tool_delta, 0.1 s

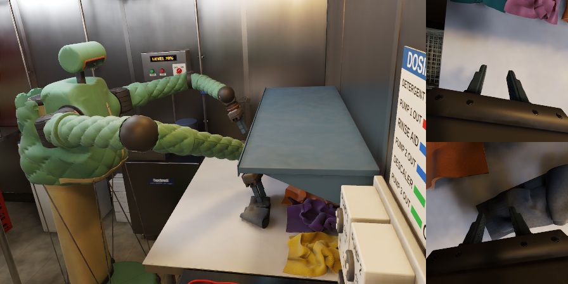R 147 725 1279, 30 94 -18, -37 -6 -93, 47. L 123 577 1732, 41 91 -13, -29 0 -96, 40. Base. Camera 1646, -3 34 94, 100 8 0

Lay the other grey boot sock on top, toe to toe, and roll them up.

R500500503 L500500500 B500500500
